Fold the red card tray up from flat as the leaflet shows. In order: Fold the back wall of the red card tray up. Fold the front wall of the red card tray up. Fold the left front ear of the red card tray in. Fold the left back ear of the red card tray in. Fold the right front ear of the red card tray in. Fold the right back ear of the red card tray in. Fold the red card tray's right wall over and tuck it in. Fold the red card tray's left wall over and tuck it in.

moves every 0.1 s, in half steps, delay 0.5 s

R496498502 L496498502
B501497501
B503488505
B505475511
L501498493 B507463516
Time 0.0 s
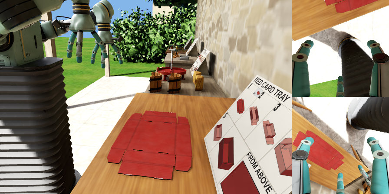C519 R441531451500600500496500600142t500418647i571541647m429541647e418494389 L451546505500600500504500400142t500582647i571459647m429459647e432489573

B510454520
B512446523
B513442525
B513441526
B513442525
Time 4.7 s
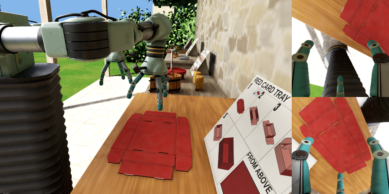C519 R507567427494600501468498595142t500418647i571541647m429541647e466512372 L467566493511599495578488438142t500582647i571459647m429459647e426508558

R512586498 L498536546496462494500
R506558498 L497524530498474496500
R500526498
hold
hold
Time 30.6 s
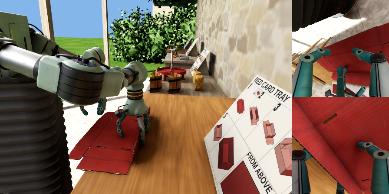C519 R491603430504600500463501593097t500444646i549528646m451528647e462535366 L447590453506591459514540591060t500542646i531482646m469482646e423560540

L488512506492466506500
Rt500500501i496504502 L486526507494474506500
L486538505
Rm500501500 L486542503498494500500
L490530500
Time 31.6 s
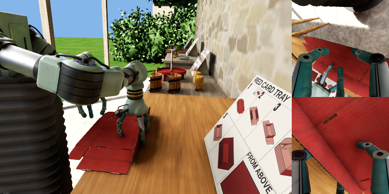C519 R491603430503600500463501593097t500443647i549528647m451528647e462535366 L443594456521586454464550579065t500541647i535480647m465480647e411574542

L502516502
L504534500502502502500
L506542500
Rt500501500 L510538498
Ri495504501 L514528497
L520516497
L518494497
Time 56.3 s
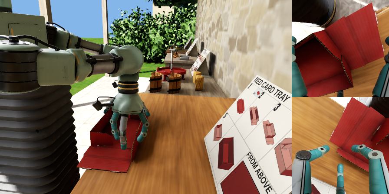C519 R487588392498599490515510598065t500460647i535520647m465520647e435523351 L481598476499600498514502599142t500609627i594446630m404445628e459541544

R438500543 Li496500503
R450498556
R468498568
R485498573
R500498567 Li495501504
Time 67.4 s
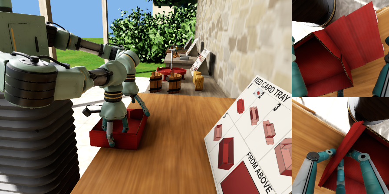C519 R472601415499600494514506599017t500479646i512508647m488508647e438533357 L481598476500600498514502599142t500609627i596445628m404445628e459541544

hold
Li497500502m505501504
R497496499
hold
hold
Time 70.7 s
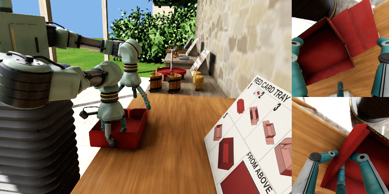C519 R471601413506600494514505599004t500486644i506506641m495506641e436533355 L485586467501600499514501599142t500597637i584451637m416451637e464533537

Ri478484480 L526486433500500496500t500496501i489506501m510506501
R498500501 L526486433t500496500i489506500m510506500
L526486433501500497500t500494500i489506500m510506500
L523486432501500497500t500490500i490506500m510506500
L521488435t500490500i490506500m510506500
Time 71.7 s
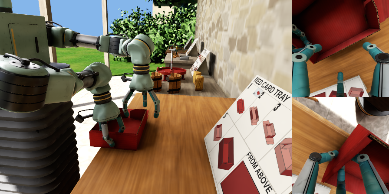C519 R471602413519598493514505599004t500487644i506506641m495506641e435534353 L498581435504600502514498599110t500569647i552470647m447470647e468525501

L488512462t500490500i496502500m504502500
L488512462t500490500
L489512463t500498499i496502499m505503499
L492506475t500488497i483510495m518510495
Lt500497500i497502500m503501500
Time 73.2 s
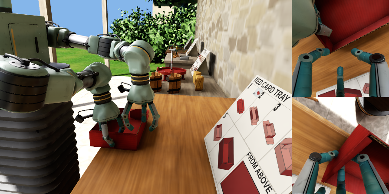C519 R471602413519598493514505599004t500487644i506506641m495506641e435534353 L497585414505600502514497599064t500540646i535480646m466480646e460525475

L496508502500502500500
L496518500
L496522500
L496518502
L499516503
L500518504
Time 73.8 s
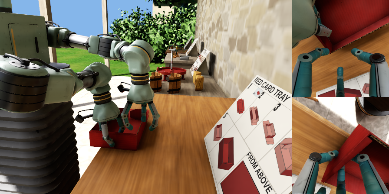C519 R471602413519598493514505599004t500487644i506506641m495506641e435534353 L497584415505600502514497599065t500540646i535480646m465480646e461525476

L502522506i501499502
R498500501 L505526507
R498502501 L508530508501500497500
L508534510i501497504
R498504501t500524485 L508538510
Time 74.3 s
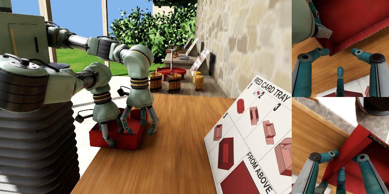C519 R471602413520598493514505599004t500487644i506506641m495506641e435534353 L497588414504600502515498599064t500540646i535481645m465480646e460527475

L511540511i501496505
L510540509
L508540510i501496506
Li500495506
Li500495507
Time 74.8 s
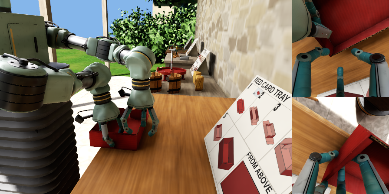C519 R471602413520598492514505599004t500487644i505507641m495507642e435534353 L497589414502600500516500599064t500540646i535482644m465480646e460528474

Li500495507
Li500494507
Rt500522486i479484481m522484480 Li500494507
Rt500511494i489492492m511491492 L508522508i500493507
R499498503t500499500i500500501m500500501 L508496510
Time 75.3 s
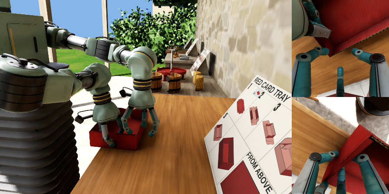C519 R471602413520598492514505599004t500488644i505507642m495507642e435534353 L497589414501600499516501599065t500540646i536481644m465480646e459528474

R499494503t500498500i501501500m499501500 L505472517504500490500
R499490503t500498500i502501500m498501500 L498450531497502493500
R496474502503500501500t500497500i503501499m497501499 L490438558487506499500i498500499
R492452501504500505500t500490501i510504501m489505501 L482440592474508506500i499504496
R490438502506502508500t500479501i522509503m478510503 L474454615468510511500i499505495
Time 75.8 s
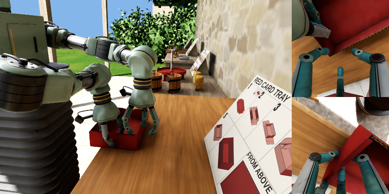C519 R471602413520598492514505599005t500487644i506507642m495507642e435534353 L497588414500600499516501599065t500540646i536480648m465480646e459528474

R492436501506502510500t500479502i523511504m476511504 L471466623466510512500
R495438504506502510500i517508503 L468480622470508510500
R499442509507502512500i509504501m490504501 L466492616473506509500
R508456525505502513500 L461500614477504507500i501500500
R516476543505500511500t500499500i502501500 L457506611481502506500
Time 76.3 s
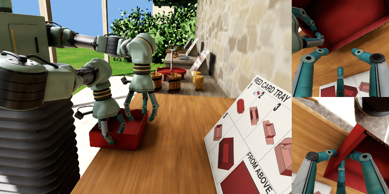C519 R471597413518598494514503599021t500478645i513511643m487511643e435532352 L496578426500599490519510598065t500540646i535477649m465480646e466525492

R522492558502500510500 L456510612481500506500
R524500562501500508500 L456512612481500506500
R524504562501500508500i501500500 L456510612482500508500
R521510556501500508500 L457510609483500507500
R516522543500500506500 L456510607483502505500
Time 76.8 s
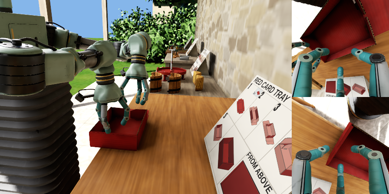C519 R471585415508600499516500599063t500460646i534520646m466520646e436525352 L488575452493595468523533592064t500540646i535480647m465480646e465534530

R507538523502500504500 L456512607483502505500
R501550508 L456510607481500506500
R498554501 L456510607481500506500e405488594
R497542499 L465508582486500504500
R497522499 L480504545
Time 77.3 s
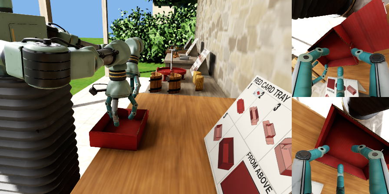C519 R476586429501600500516500599065t500460646i535520646m465520646e444525365 L478578477489588455521547586065t500540646i535480647m465480646e450542559

hold
hold
hold
hold
hold
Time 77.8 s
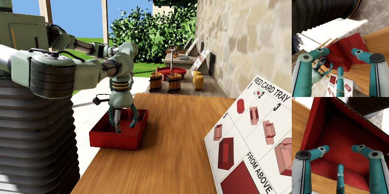C519 R477597432500600500515500599065t500460646i535520646m465520646e444532369 L469581500487581443520559579065t500540646i535480647m465480646e429542582

hold
L496498495
hold
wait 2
R497500499 L496502502
R498512496 L490530513
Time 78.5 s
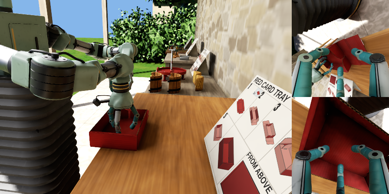C519 R477597432500600500516500599065t500460646i535520646m465520646e444533369 L469581501486581443519559579065t500540646i535480647m465480646e428541583

R500526494 L486562523498500501500
R499532492 L487578521
R500530494497498499500 L491576510
R498526494 L495572498
R497522497 L497566493
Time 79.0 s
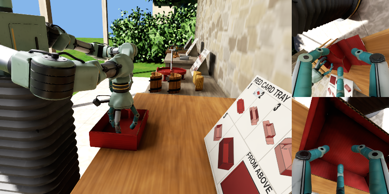C519 R477597432500600501516499599065t500460646i535520646m465520646e444533369 L469582500486581443520559579065t500540646i535480647m465480646e428542583

R497514497i500500501 L495548483
L495526472
L494506466
Rm499501501 L496492469
Ri500501502 L496476476
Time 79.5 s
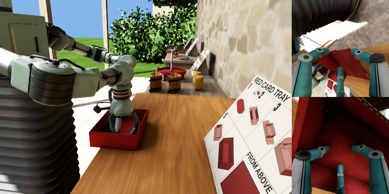C519 R477604431500600500515500599065t500460646i535520646m465520646e444537369 L467599503486580442519560578065t500540646i535480647m465480646e423547584

Rt500500501 L499462481
Rm499501502 L503444481
L506430478
L507422469
Ri500502502 L506424458t500498500
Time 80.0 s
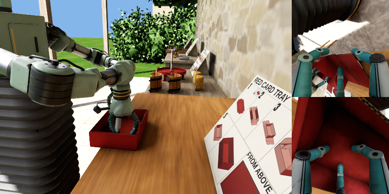C519 R477604431500600500515500599065t500459646i535520646m465520646e443537369 L466603498486580442519559578065t500541646i535480647m465480646e424552581

Rm498502501 L505430450
Ri501502502 L502436443
L501446435t500497500
L500456426
Ri501503501 L500468422t500497500
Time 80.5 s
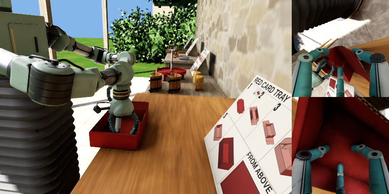C519 R477603431500600500515500599064t500459647i535519646m465520647e443537369 L467590493486581442519559578066t500542647i535480647m465480646e428548580

Rt500500499 L498476423
L499486446t500497499
hold
Rm497502501
Ri501503501 L497498499
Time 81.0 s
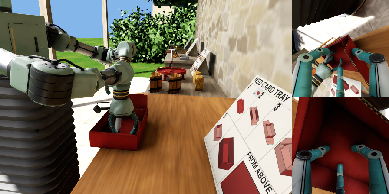C519 R477603431500600500515500599064t500459647i535520647m465520647e443537369 L468577479486581443519559578065t500541647i535480647m465480646e439547571

Lt500499500
L500498504
Rm496503501 L506500534
L512500571t500499500
R497514499498502501500i501503502 L519502598500498500500
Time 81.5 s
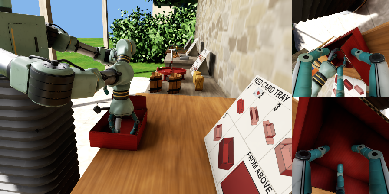C519 R477603431500600501515499599064t500460646i535520646m466520647e443537369 L468575470486581443519559578064t500540646i535480647m465480646e445548564

L522506606498498501500
L530516607494494500500
R497514497 L532526604488490503500t500501500
Ri501504502m496503501 L534538596486488504500
L530548583488490503500
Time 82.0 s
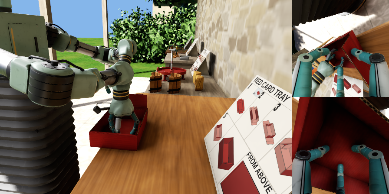C519 R477604430500600501515499599065t500460646i535520646m465520646e443537369 L469575478486581442519559578064t500540646i535480647m465480646e442546568

L522560552492492501500
Ri502505502m496503501 L510564518
L503552486498498501500
Ri502505501 L503532466498500501500
L509502453494500500500
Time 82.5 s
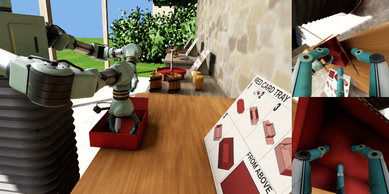C519 R477603431500600501515499599064t500460646i535520647m465520646e443537369 L476581502488576436513565575064t500540646i535480647m465480646e429543582

L514482446492500501500
L518466438
L516462430
Rt500500501i502505502 L507468423
Rm495502502 L497478421
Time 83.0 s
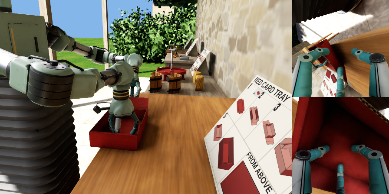C519 R477604430500600501515499599065t500460646i535520647m465520646e443537369 L479593503489573432511568572065t500540646i535480647m465480646e426548582

Ri503505502 L489490422
Rm495502501 L488496425
L487506432504500498500m499499500
L488514440510500498500
L491518452520500496500i500498500
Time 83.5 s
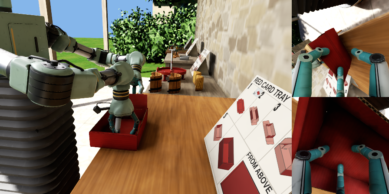C519 R477604430500600501515499599065t500460646i535520646m465521646e443537369 L482586488489571430511571570064t500540646i535480647m465480646e433551574

Ri503506501 L493518462530500494500i500497500m499497501
L495516472538500493500
Rm494502501 L495516478543500493500i500498501
Rt500499499 L496516484543500495500m499498501
L497518488543500495500i500501500
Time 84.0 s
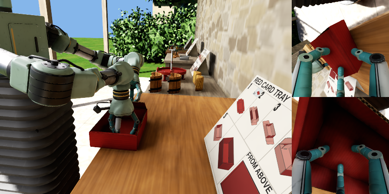C519 R477603431500600500515500599065t500460647i535520647m465520647e443537369 L480587473490573433511568572064t500540646i535481646m465481646e439554566

Rt500499500 L498520490545500494500
L498522490544500492500m499500500
Ri504505502 L499524492544500492500m499501500
L498526494543500493500
L499530498543500493500i501501501m500502500
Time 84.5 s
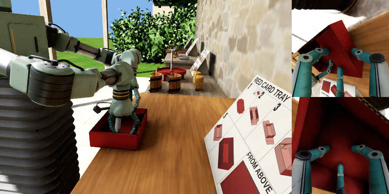C519 R477604430500600500515500599065t500460646i535520646m465521646e443537369 L479591469494590457514543589066t500540646i535478647m465478647e449549556

L499532503541500494500
Rm494501502 L500522504529500497500m501502499
L499510503514500498500i500502500
Rt500500501 Lm501502500
Li500502500
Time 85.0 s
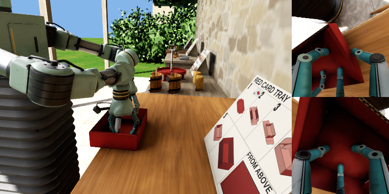C519 R477604430500600501515499599065t500459646i535521646m465521646e443537369 L479597468499600490515510598066t500540646i535479646m464478647e459541542

Li500502500m502502500
R497516499498500501500m493500501 Lt500496500i496503500m504503500
L499500503t500488500i489507500m511506500
L500500504
Ri505504502 L501500508t500488500i489507499m511507499
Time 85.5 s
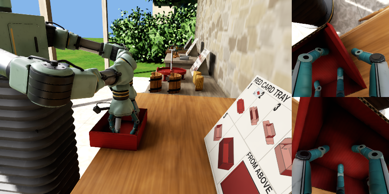C519 R477603430500600501515499599065t500459647i535521647m465521647e443537369 L479601469501600506515494599066t500540646i535479647m464479647e463538533

Rt500500499 Lt500499500i488508499m511507499
L502498506t500502500i488508500m511507500
L502498506i489508500m510507500
L500498506497500499500t500502500i488508499m511507500
L501500508t500492498i491508495m508506496
Rm494500501 L500502511t500479492i477516484m521515485
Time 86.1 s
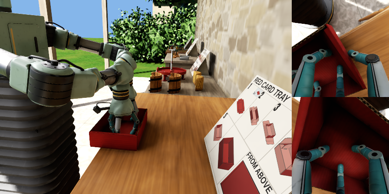C519 R477603430500600500515500599065t500459647i535521647m465521647e443537369 L479601469501600506515494599045t500529647i527483647m474483647e463538534

R497514499 L501502513t500469486i467523472m531522473
Lt500470484i469523471m530522473
L500502511i475522476m524521477
Lt500473485m524519478
L500498500500500500500i475514478
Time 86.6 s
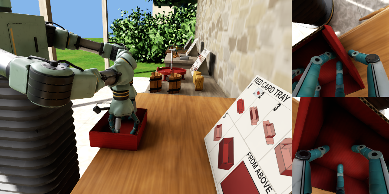C519 R477603430500600501515499599065t500459646i535521647m464521647e443537369 L479600470501600505516495599029t500529646i515488649m485488648e463538535

Ri505505501 Lm524514480
hold
Lm524514479
hold
Rt500500501m495502501 L498498501
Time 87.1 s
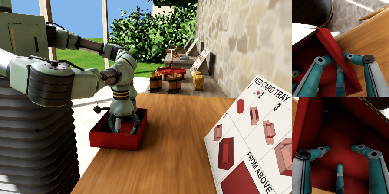C519 R477603431500600501515499599065t500459646i535520647m464519647e443537369 L480601472501600505515495599003t500517643i504497641m495497641e462538537

R497500499i505506502
R496472500
R496444500
R496422502i500499500m501500500
R502420504i496496499m504499500 L496498502501500497500
R511422511m504499499 L496498502499500492500
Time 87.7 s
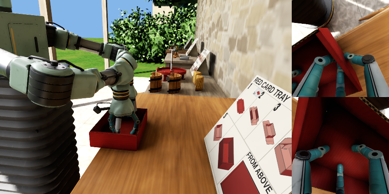C519 R477603430500600501515499599065t500460646i535520646m464520647e443537369 L480601472501600504515495599003t500517643i504497642m495497641e462538537

R531436522497500499500i497497499 L496500500498500486500
R552454537497500497500m502500499 L496502500498500484500
R568472549497500497500m501500500 L496502500498502484500
R574478553498500496500 L496502502498502484500
R575480555498500496500 L496504502499500483500
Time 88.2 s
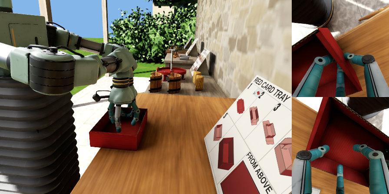C519 R478591431500600500515500599069t500459647i537522648m462521647e445529368 L480601472502600505515495599003t500517643i504497642m495497641e462538537

R571482555498500494500 L496504500499500483500
R561488557 L496504500499500487500
R546498559498500496500
R528506558
R513512557
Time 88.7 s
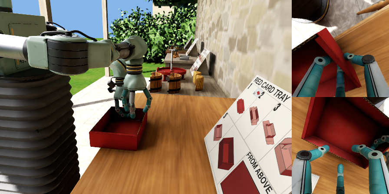C519 R491582440502600498515502599066t500459647i536521647m465520647e450521381 L479601472514599502516496599003t500517643i504497642m495497641e461539539

R505514554499500498500
R503516553
R501512543
hold
hold
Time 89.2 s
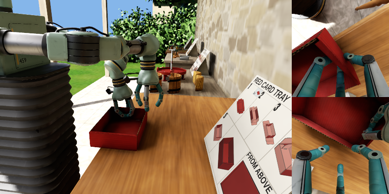C519 R503581454503600497515503599066t500459647i536521647m465520647e453519402 L479601472521598501515495599003t500517643i504497642m495497641e461540540

hold
hold
R497498499
R498504501
R498514501502500499500
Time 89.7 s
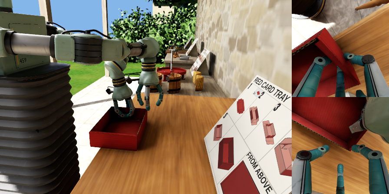C519 R504584464504600496515503599065t500459647i536521647m465520647e453521415 L479601472521598501515495599003t500517643i504497642m495497641e461540540

R497520499
R497520499
R497516499
R499516498
R500518496
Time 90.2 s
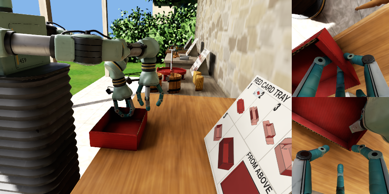C519 R504585464504600496515503599065t500459647i536521647m465520647e453521415 L479601472521598501515495599003t500517643i504497642m495497641e461540540

R501522493
R503526492 L497504499t500478488i475515477
R505530491i500502502 L497506499
R504534490
R506536489i499503504 L497508499500500500500
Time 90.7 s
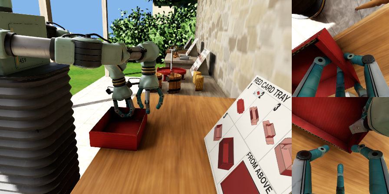C519 R504589464504600498515502599065t500459647i535519646m465520647e453524415 L479601472521598501515495599003t500517643i504497642m495497641e461540540

R506536489
Ri498503505
R505536491i497503506
hold
Ri496502507
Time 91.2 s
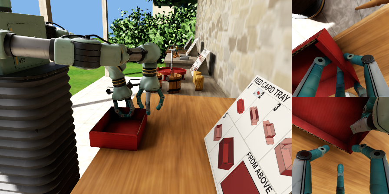C519 R505590464502600500515500599066t500459647i537519643m465520647e452525416 L479602472521598501515495599003t500516643i504496642m495496642e460540540

hold
R505524491i496503506
R504500490i496503506
R501476487i496503505
R498456484i495502503
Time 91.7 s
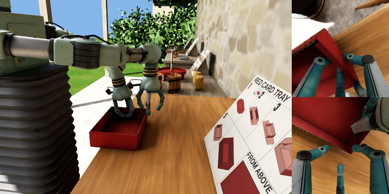C519 R505590464501600501515499599066t500459647i537520644m465520647e452525417 L479602472522598501515495599003t500516643i504496642m495496642e460540540

R491442467i496499499
R479440439498500496500i500497497
R473450414500500500500i502497496 L506506498501498502500
R471458404 L519504494501496508500
R473460403502500504500 L536502492502494514500
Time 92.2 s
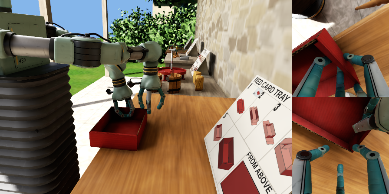C519 R505587462502600499515501599066t500459647i535523651m465520647e453523415 L479602472521598501515495599003t500516643i505496642m495496641e460540540

R471462406 L543502493502494516500
R471460406502500504500 L543500495502494516500
R470460406502500504500 L541498494502494516500
R471460404503500503500 L541496494502494516500
R471460404503500503500 L543496493502494516500
